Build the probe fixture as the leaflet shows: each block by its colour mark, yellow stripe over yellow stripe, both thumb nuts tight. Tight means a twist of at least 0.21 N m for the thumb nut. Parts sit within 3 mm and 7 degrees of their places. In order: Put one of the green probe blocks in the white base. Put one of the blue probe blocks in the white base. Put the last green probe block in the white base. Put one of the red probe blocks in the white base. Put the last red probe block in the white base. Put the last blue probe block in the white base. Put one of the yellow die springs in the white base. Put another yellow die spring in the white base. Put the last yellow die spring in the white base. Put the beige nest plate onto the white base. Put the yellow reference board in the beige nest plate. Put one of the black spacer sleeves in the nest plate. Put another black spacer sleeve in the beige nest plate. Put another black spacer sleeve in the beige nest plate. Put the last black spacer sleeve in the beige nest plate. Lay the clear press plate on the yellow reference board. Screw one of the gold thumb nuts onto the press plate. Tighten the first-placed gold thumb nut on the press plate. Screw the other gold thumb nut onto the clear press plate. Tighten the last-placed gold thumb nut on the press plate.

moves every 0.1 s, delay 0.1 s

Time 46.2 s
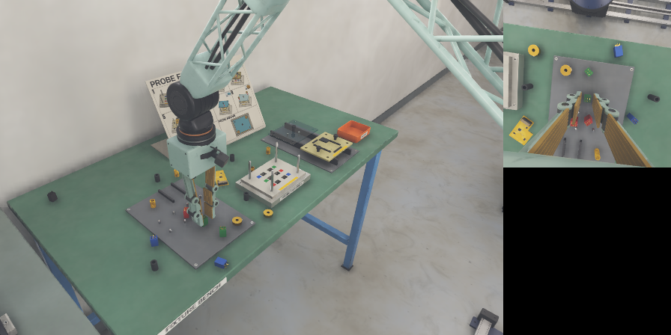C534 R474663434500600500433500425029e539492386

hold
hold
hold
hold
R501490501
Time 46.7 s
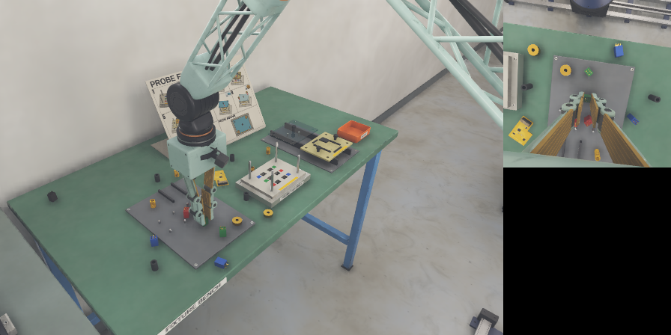C534 R474663434500600500433500425017e538492386

R504479504
R513473512
R521476521
R528485529
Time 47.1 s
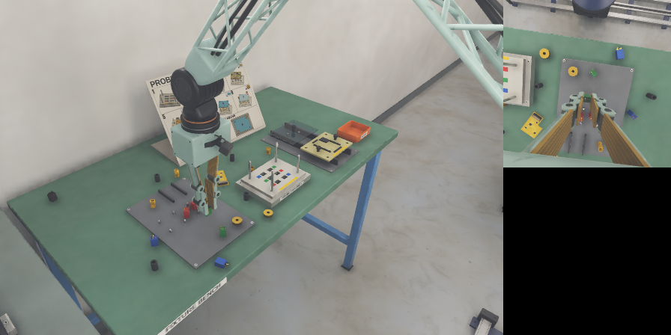C534 R477655437500600501434500425017e543488385

R533495534
R535502536
R536501535
R536500536501501499500
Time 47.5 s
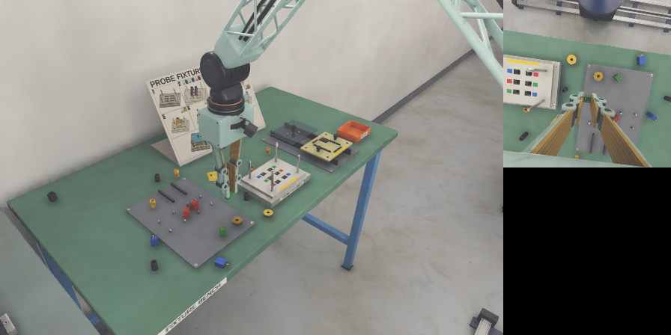C534 R492652452499600499434499425017e552485393

R535501536
R535501535
R534501534
R532501531
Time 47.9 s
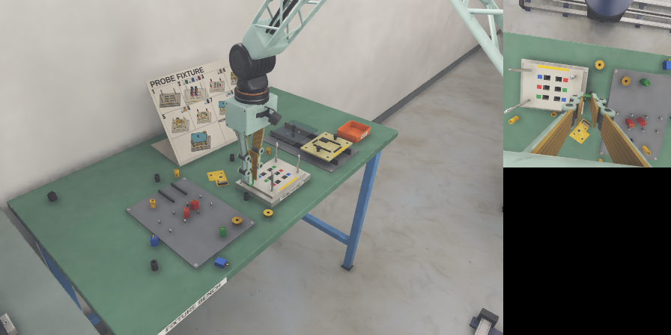C534 R507653467500600499433499426017e561486402

R528502528
R523503523
R518504518
R511506510
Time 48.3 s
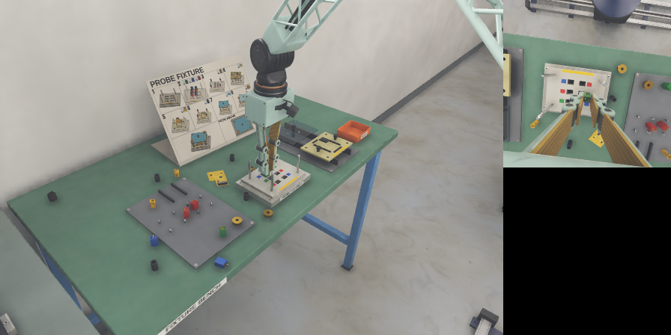C534 R518654479500600499433499426017e568488410

R505507504
R501505501501500500500
hold
hold
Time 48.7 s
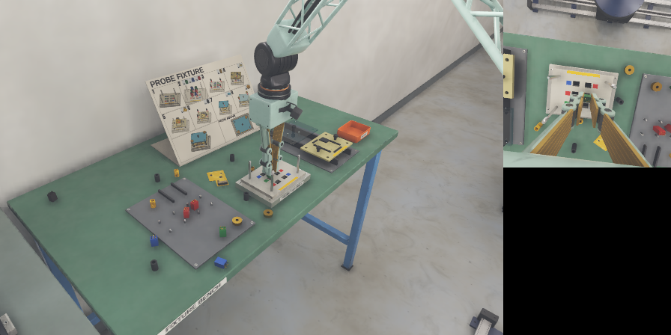C534 R520656481500600500433500426017e569489412

hold
hold
R501504500
R501508500
R501510500
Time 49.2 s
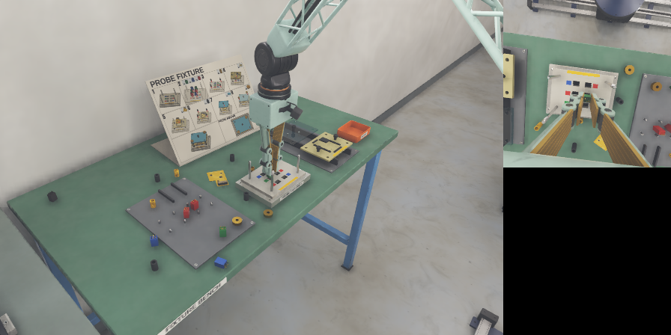C534 R520656481500600500433500426017e569489412

R500509500
R500507500
hold
hold
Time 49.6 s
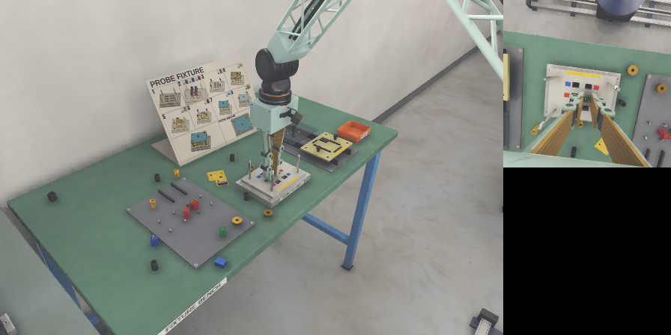C534 R521660481500600500433500426017e569491413

R500500500500499500514
R500500500500499500504
R500500500500500500500
hold
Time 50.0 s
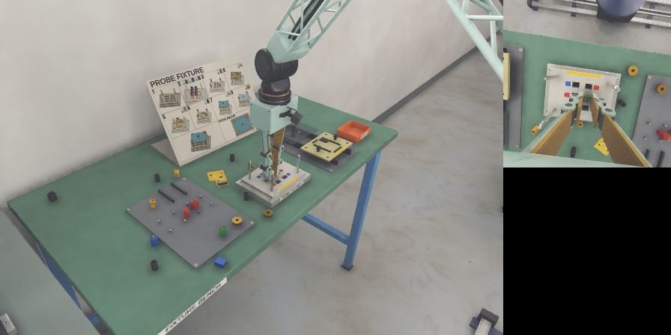C534 R521660481500600500434500425019e568491413

hold
hold
R500499500
R499489499
